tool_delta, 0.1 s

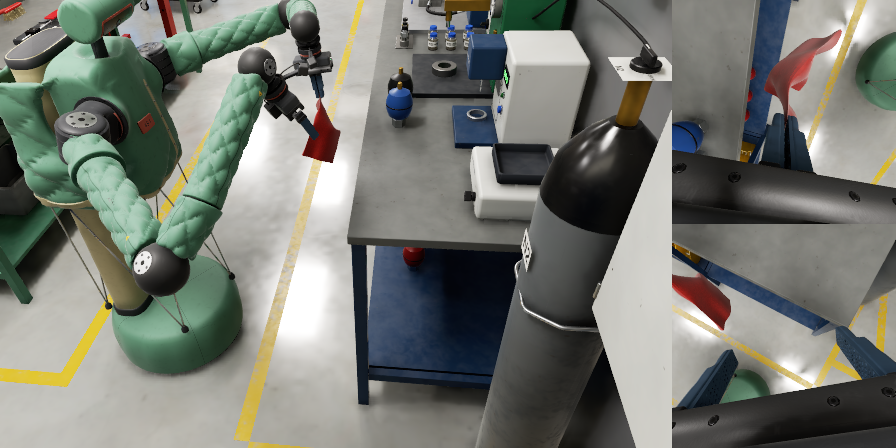R -123 673 1196, 40 88 26, 54 0 -84, 110. L -89 736 1497, 14 99 -2, -98 14 13, 2. Camera 1813, -3 65 76, 100 5 0

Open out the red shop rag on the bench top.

R501500498 L500499497500500500498
